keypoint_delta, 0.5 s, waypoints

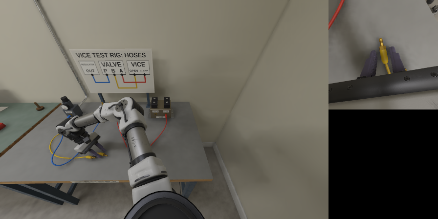R -365 602 322, 47 87 -15, -29 0 -96, 28. Base. Head 0 40. Camera 623, 0 64 76, 100 0 0

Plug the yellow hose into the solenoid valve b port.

R500504500491500473508500526 B500500500
